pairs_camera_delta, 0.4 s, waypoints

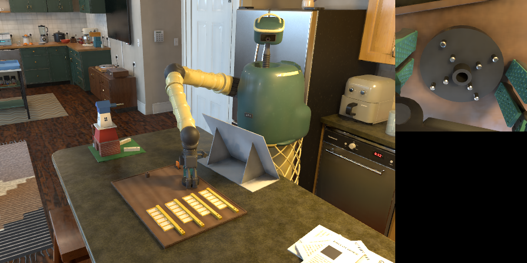R -35 235 1565, 0 93 35, 15 35 -92, 100. Base. Camera 797, 0 -93 -36

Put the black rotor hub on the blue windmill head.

position x=+0 y=-1 z=+0 grip=-50 | base forward=+0 left=+0 turn_left=+0.0
